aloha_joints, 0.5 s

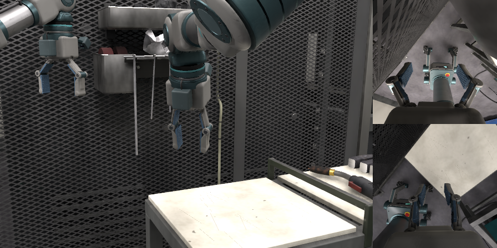R joints 16 46 -38 109 36 -74 35, 425 -264 668, 26 8 -96, 12 -99 -5, 43. L joints 18 -18 -8 98 -17 -115 6, 445 81 741, 0 0 -100, 0 -100 0, 96. Torso joints 329. Camera -263 -588 861, 88 43 -20, 44 -90 0
[0.321, -0.319, -0.142, 1.715, -0.295, -2.015, 0.098, 1.00, 0.275, 0.798, -0.672, 1.895, 0.635, -1.284, 0.603, 0.45, 0.329]

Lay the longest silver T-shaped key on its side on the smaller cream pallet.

[0.321, -0.319, -0.143, 1.714, -0.295, -2.014, 0.098, 1.00, 0.158, 0.761, -0.686, 2.019, 0.344, -1.012, 0.620, 0.38, 0.329]
